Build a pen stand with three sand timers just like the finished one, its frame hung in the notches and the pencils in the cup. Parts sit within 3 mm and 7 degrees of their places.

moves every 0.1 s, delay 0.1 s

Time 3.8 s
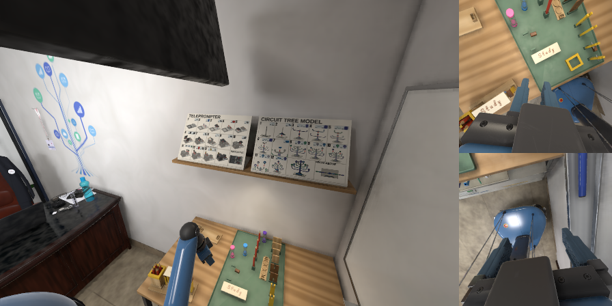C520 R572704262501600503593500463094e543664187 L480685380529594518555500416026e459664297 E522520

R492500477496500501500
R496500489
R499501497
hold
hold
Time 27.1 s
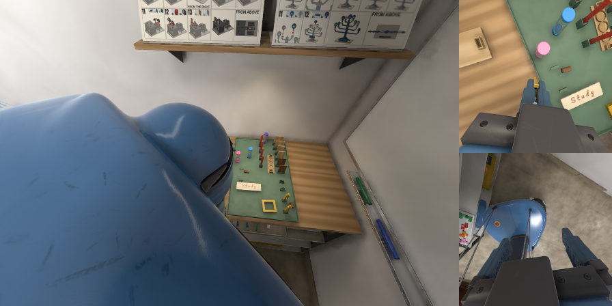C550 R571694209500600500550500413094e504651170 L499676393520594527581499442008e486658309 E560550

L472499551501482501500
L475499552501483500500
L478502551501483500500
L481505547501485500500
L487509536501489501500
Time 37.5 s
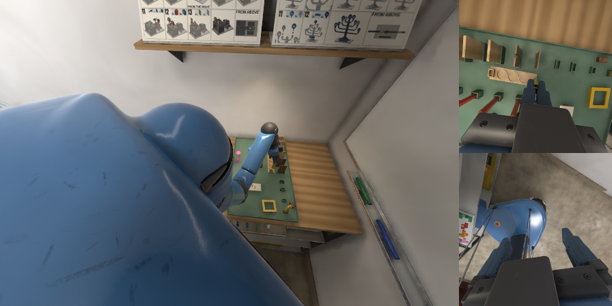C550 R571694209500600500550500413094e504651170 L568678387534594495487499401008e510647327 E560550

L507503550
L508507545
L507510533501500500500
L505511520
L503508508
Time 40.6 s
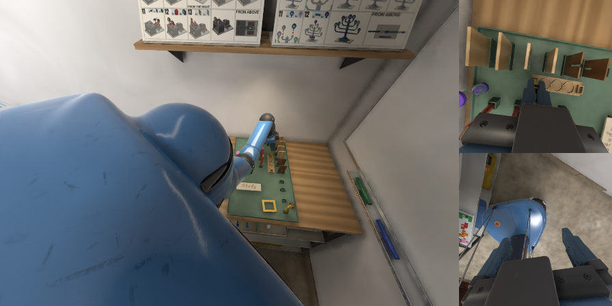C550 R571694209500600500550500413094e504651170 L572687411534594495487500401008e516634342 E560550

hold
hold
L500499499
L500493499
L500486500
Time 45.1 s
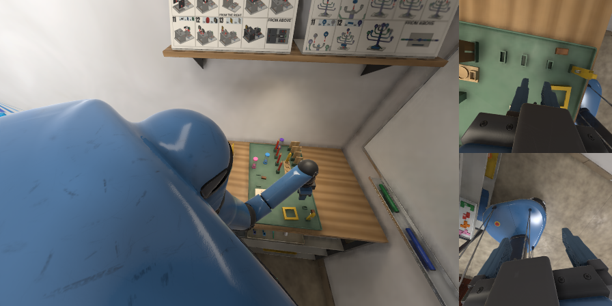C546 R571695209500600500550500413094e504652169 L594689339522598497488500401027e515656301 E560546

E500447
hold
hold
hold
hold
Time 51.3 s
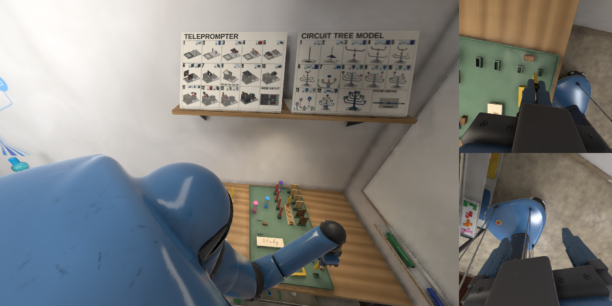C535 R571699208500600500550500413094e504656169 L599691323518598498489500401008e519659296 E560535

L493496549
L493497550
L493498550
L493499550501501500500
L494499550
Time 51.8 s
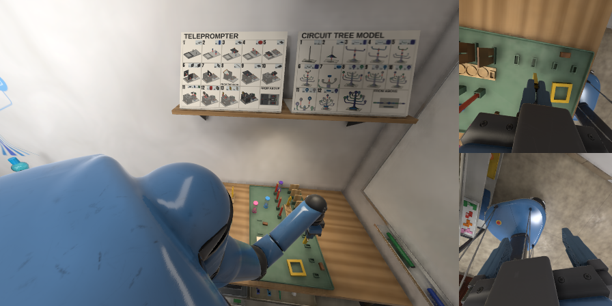C535 R571699208500600500550500413094e504656169 L596690350517599497487499401008e523654308 E560535

L494499549
L494503546
L494507542500501500500
L496509530
L498510518
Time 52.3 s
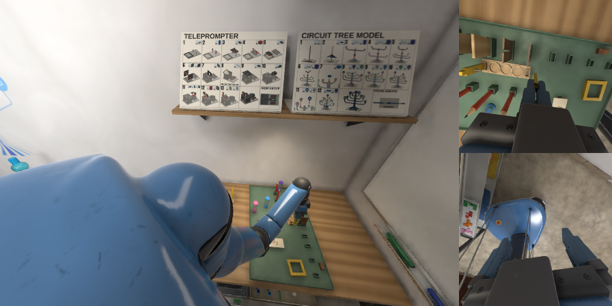C535 R571699208500600500550500413094e504656168 L593692373517599497486499401008e526648321 E560535

L499507507
hold
hold
hold
L500500500
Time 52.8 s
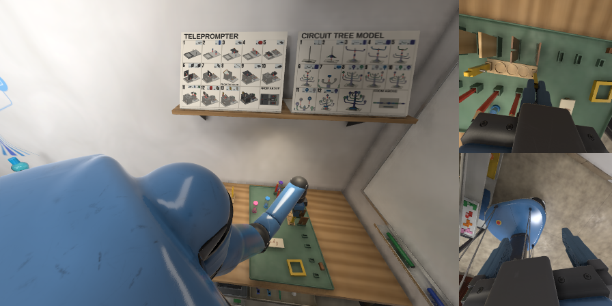C535 R571699208500600500550500413094e504656169 L593694375517599497486500401008e526647322 E560535

L500501500
L500503501500499499500
L500503501
L500503500
L501503500
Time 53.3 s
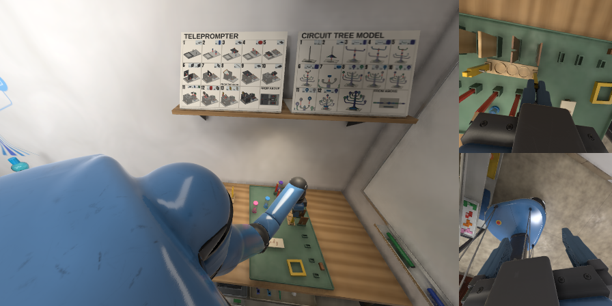C535 R571699208500600500550500413094e504656169 L593695375518598497487500401008e525647321 E560535

L501505500
L500507500
L499510499
L499509500
L500504500
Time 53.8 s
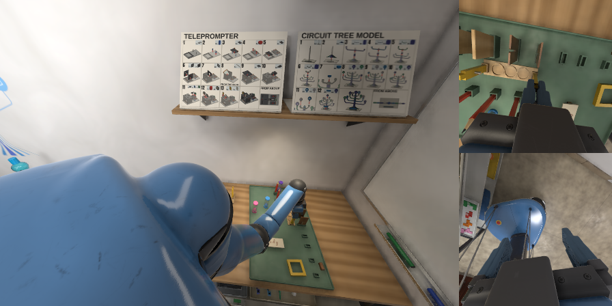C535 R571699208500600500550500413094e504656169 L593699375518598497487500401008e525648321 E560535

L500501500
L500498500
L500497500
L500497500
hold
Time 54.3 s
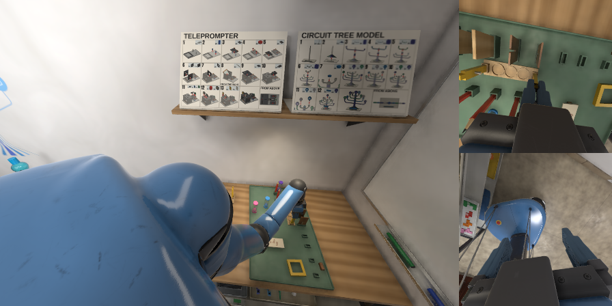C535 R571699208500600500550500413094e504656168 L593698375517598497487499401008e525648321 E560535

hold
hold
hold
hold
L500490500
L500479500
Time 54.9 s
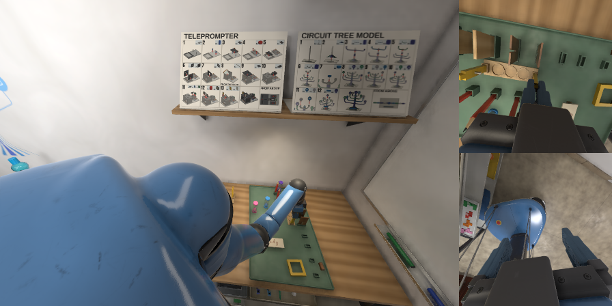C535 R571699208500600500550500413094e504656168 L593698375517598497487499401008e525648321 E560535

L500469499
L500464499
L500462500
L499465501500499500500
L497470504503498496500
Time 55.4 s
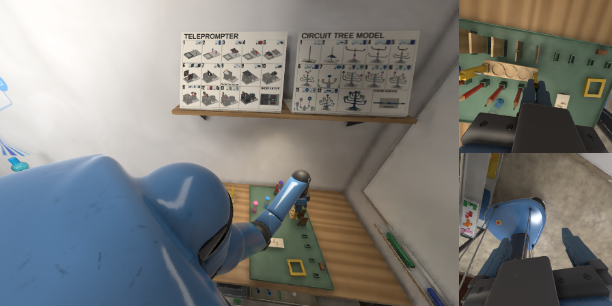C535 R571699208500600500550500413094e504656169 L593680375518598498487500401008e528645324 E560535

L494474507507496492500
L492479507509495490500
L491481507509495490500
L485478511507492492500
L479474514504489494500
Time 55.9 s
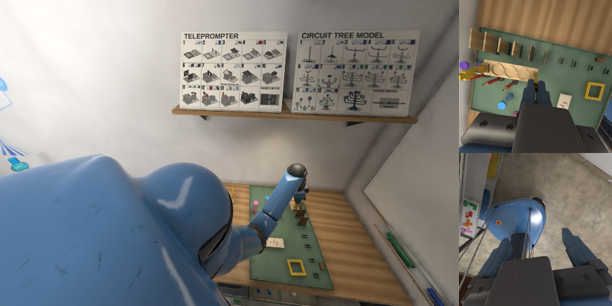C535 R571699208500600500550500413094e504656169 L589667379532594513497515401008e521650321 E560535

L477479515501488496500
L475486515500488498500
L470494517500486498500
L465500519499484498500
L463503521498482498500
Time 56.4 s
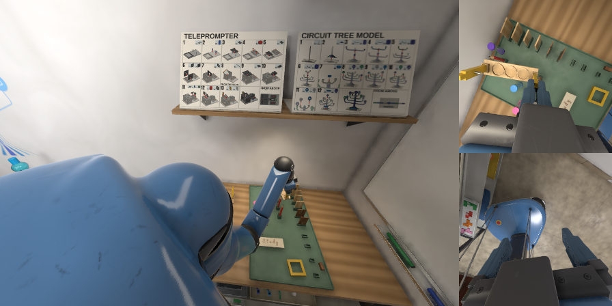C535 R571699208500600500550500413094e504656169 L574659388534591523522516404008e514652322 E560535

L462504521499482499500
L462504521499482499500
L462504520498482499500
L462504520497482499500
L462504520497482500500
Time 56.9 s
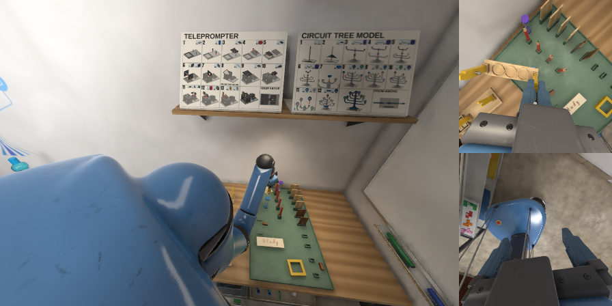C535 R571699208500600500550500413094e504656169 L553661399527592530554511417008e506654324 E560535

L462504520497482500500
L462503520497482499500
L462503520497482500500
L463504520497482500500
L463504519497482500500
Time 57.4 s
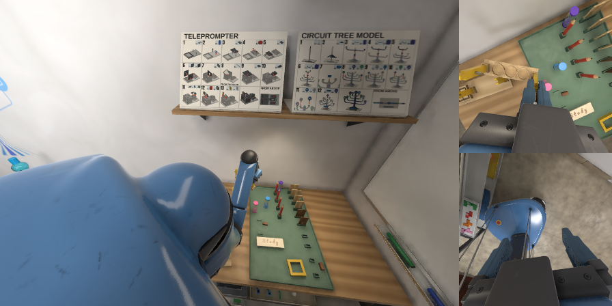C535 R571699208500600500550500413094e504656169 L533663410517593531579506439008e501652329 E560535

L463504519496483500500
L463504518495483500500
L463505517495483501500
L467507516494484501500
L472511513492486501500
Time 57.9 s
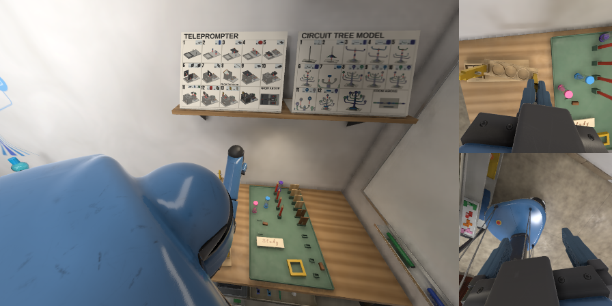C535 R571699208500600500550500413094e504656169 L512667421508596527595501468008e495648337 E560535

L480513508493491501500
L489511504494495501500
L496506501
L499501500
hold
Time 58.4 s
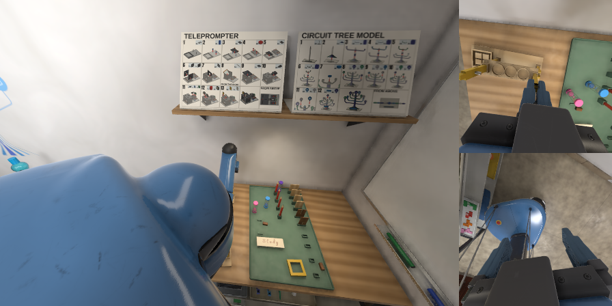C535 R571699208500600500550500413094e504656168 L505672424504598517598500480008e493645340 E560535

hold
L500496500500499498500
L499494500499499495500
L498496500499500494500
L498501500499500495500
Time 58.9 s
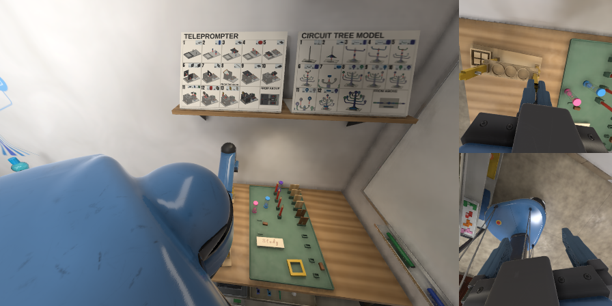C535 R571699208500600500550500413094e504656168 L504670424508598517598495481008e492645341 E560535

L499504500
L499506500
L498504500
L496502500
L498503500501500502500
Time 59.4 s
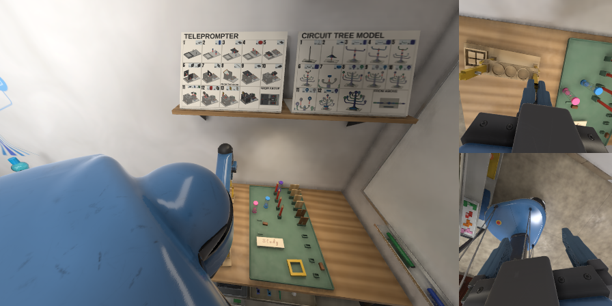C535 R571699208500600500550500413094e504656168 L503673424511598516598492481008e491645341 E560535

L502506499501500505500
L504507499501500506500
L504508500501500505500
L503507500
L501505499500500501500
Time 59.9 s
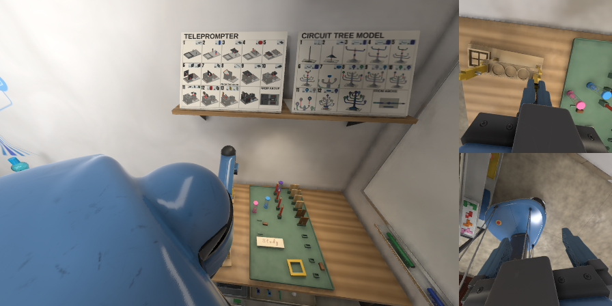C535 R571699208500600500550500413094e504656169 L505676424504598517598500481008e493646339 E560535

L500502499500500501500
hold
hold
L501503500
L500506500
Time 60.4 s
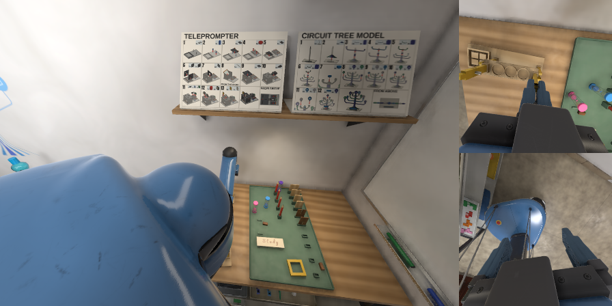C535 R571699208500600500550500413094e504656169 L505677424503598517598500481008e493647339 E560535

L500511500
L500514500
L500516500
L500516500
L500514500501501500500
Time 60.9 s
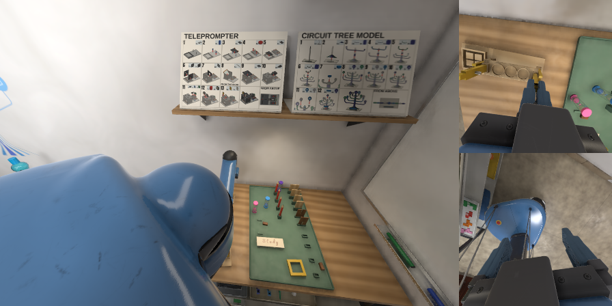C535 R571699208500600500550500413094e504656169 L505685424503598517598500481008e493648337 E560535

L500513499
L500511499500500500500
L500508500
L500506500
L500505500
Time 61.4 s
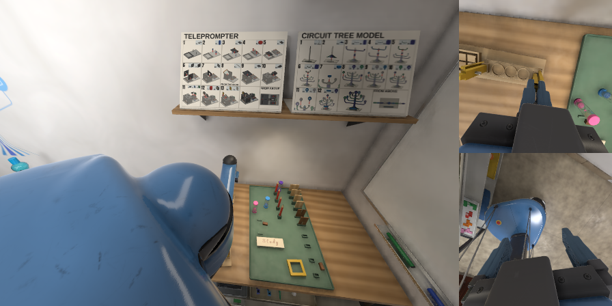C535 R571699208500600500550500413094e504656169 L505691424503598518598500480008e493649336 E560535

hold
L500501500
hold
hold
hold
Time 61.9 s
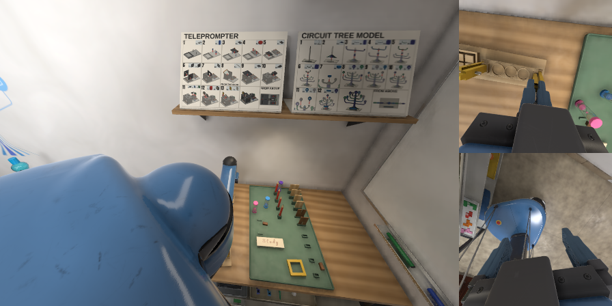C535 R571699208500600500550500413094e504656169 L505692424503598518598500480008e493649335 E560535

L500500500500500500514
L500500500500500500511
hold
hold
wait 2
L500493500
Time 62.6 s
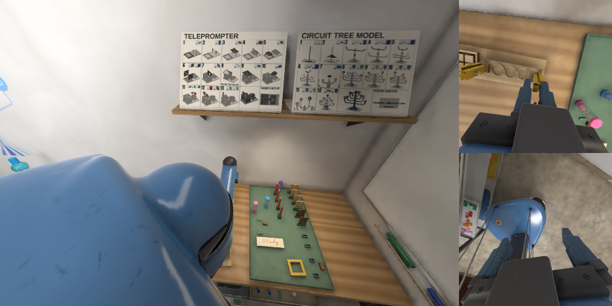C535 R571699208500600500550500413094e504656169 L505692424503598518598500480019e493649335 E560535

L500482500
L505476498500502500500
L515478494501506500500
L527483490501511499505
L538489487501516499500
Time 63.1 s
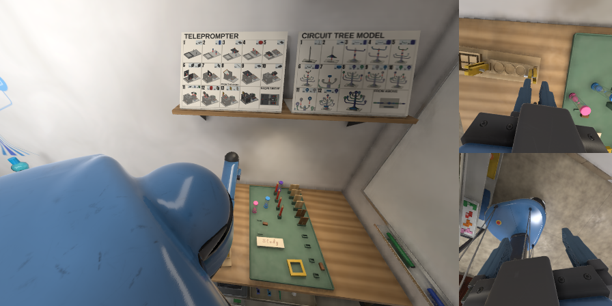C535 R571699208500600500550500413094e504656169 L512682421506598518596500471019e495649336 E560535

L544494485502518499500
L546497484502518499500
L546498484502519499500
L546498484501519499500
L545498484501518499500
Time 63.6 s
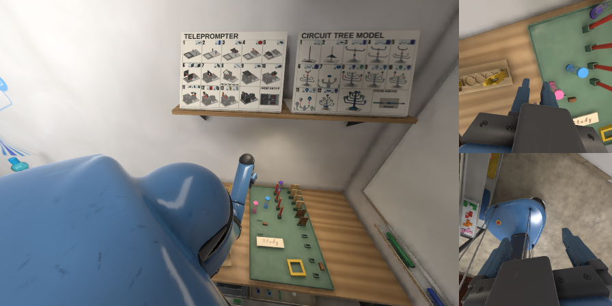C535 R571699208500600500550500413094e504656169 L539680412514597518578500437024e503650331 E560535

L545498484502518498500
L546498484502519498500
L546498484501519498500
L545497484501519498500
L545498484501519498500
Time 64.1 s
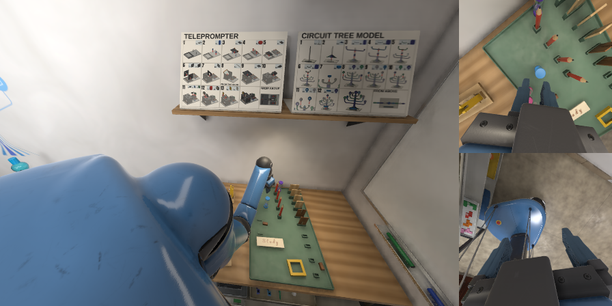C535 R571699208500600500550500413094e504656169 L561679404522596515554501416024e512649329 E560535

L545498483501518498500
L545498483501518497500
L543499484500518497500
L539500486500516498500
L538507486501515498500
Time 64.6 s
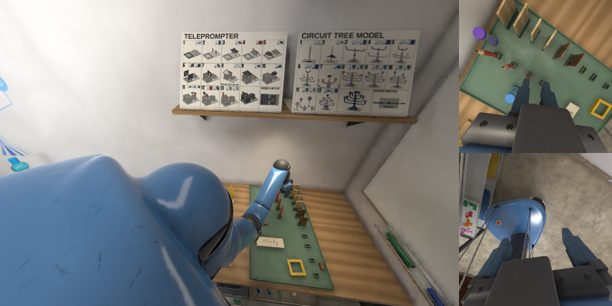C535 R571699208500600500550500413094e504656169 L587679394530595506520500402024e521645330 E560535

L541515484500517498500
L541522484500517498500
L539526485500516497500
L532526488500513498500
L520522492500509499500
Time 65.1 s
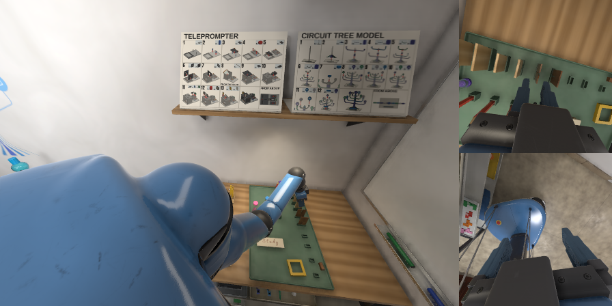C535 R571699208500600500550500413094e504656169 L606691387533594497493500400024e531638331 E560535

L509514496
L502506499501501499500
hold
hold
hold
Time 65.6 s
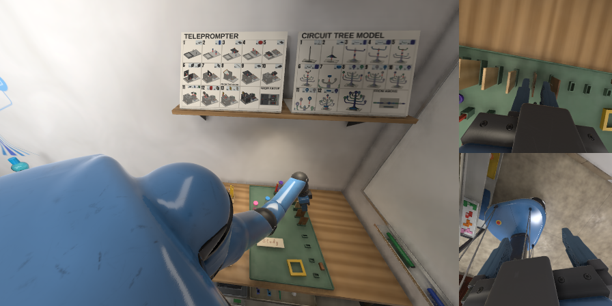C535 R571699208500600500550500413094e504656169 L609695386534594497489501401024e533637331 E560535

L500510500
L500519500499500500500
L500520500
L500515501
L500508500
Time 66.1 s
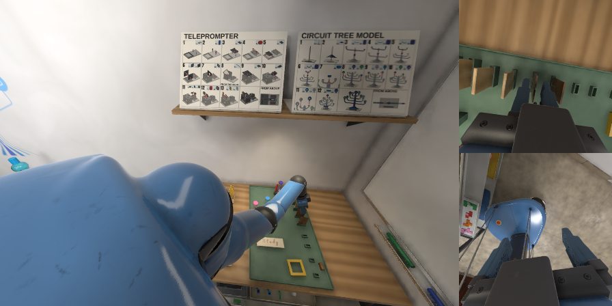C535 R571699208500600500550500413094e504656168 L609703386534594496489499401024e533635332 E560535

L500502500
hold
L500499500500500500477
hold
hold
hold
